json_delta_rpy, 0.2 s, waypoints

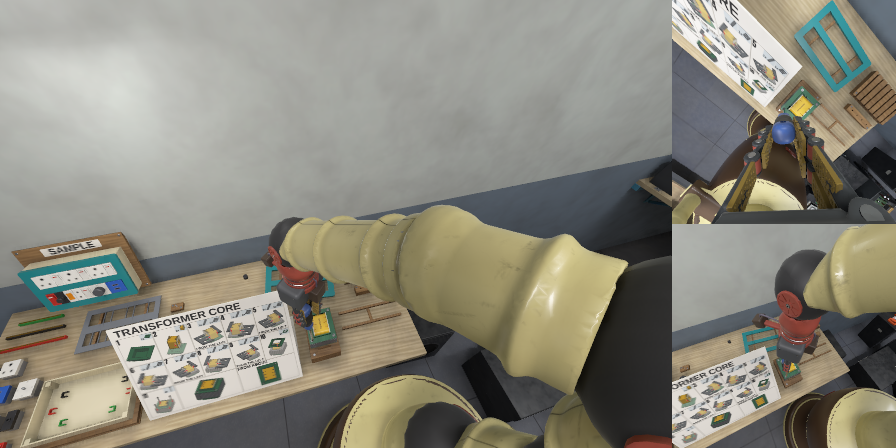R 336 178 1047, 0 0 -100, 73 -68 0, 31. Base. Camera 48 175 1687, 64 -15 -75, -22 -97 0

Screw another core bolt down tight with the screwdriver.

{"arm": {"position": {"x": -1.4, "y": -1.3, "z": -3.6}, "rotation": {"roll": 0.0, "pitch": 0.1, "yaw": -0.3}, "grip": 0.19}, "base": {"forward": 0.1, "left": -0.2, "turn_left": 0.0}}
